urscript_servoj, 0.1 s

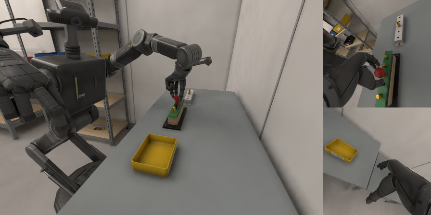R joints 22 109 15 113 102 -74 27, 424 -402 207, 0 0 -100, 100 0 0, 96, tips 15 -12 123, 23 106 124, 6 106 125, -10 40 66, -21 39 60. L joints 130 -7 -142 47 140 -115 163, 549 103 111, 0 0 -100, 67 -74 0, 42, tips 15 -18 124, 24 -75 125, 5 -75 125, -10 -41 60, -21 -40 54. Torso joints 176. Base. Camera 725 -554 351, -33 85 -40, 93 36 0
servoj([0.3787, 1.8980, 0.2684, 1.9657, 1.7790, -1.2862, 0.4794]) # right
rq_move(0) # right
set_thumb([0.015, -0.012, 0.123]) # right
set_index([0.023, 0.106, 0.124]) # right
set_middle([0.006, 0.106, 0.125]) # right
set_ring([-0.010, 0.040, 0.066]) # right
set_little([-0.021, 0.039, 0.060]) # right
servoj([2.2685, -0.1202, -2.4740, 0.8134, 2.4460, -2.0115, 2.8449]) # left
rq_move(143) # left
set_thumb([0.015, -0.018, 0.124]) # left
set_index([0.024, -0.075, 0.125]) # left
set_middle([0.005, -0.075, 0.125]) # left
set_ring([-0.010, -0.041, 0.060]) # left
set_little([-0.021, -0.040, 0.054]) # left
set_torso([0.176])
set_base([0.000, 0.000, 0.0000])

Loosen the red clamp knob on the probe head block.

servoj([0.3779, 1.8973, 0.2676, 1.9670, 1.7777, -1.2852, 0.4802]) # right
set_middle([0.005, 0.106, 0.125]) # right
set_ring([-0.010, 0.040, 0.067]) # right
set_little([-0.021, 0.039, 0.059]) # right
servoj([2.2947, -0.0871, -2.4012, 0.9231, 2.3194, -1.9608, 2.7464]) # left
rq_move(147) # left
set_thumb([0.015, -0.019, 0.124]) # left
set_index([0.024, -0.074, 0.125]) # left
set_middle([0.006, -0.075, 0.125]) # left
set_ring([-0.010, -0.039, 0.063]) # left
set_little([-0.021, -0.040, 0.055]) # left
set_base([0.000, 0.000, -0.0001])
